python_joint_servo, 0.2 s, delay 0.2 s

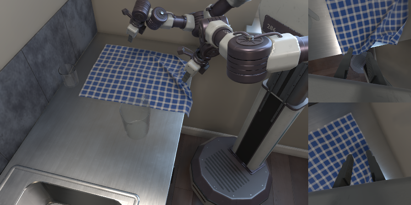R joints 2 32 22 99 20 -102 14, 380 -621 122, 3 -46 -89, -84 -49 22, 36. L joints 86 -17 -106 100 -60 -20 -46, 327 -220 143, 8 -33 -94, -94 -34 4, 36. Torso joints 931. Camera 837 351 869, -33 -55 -76, -85 52 0
right.servo_j([0.043, 0.559, 0.392, 1.732, 0.352, -1.781, 0.248])
right.gripper.move(0.036)
left.servo_j([1.494, -0.301, -1.857, 1.747, -1.046, -0.346, -0.809])
left.gripper.move(0.036)
torso.move(0.931)

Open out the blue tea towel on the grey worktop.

right.servo_j([-0.211, 0.483, 0.308, 2.031, 0.433, -1.891, 0.438])
left.servo_j([1.434, -0.311, -1.924, 1.644, -1.011, -0.344, -0.890])
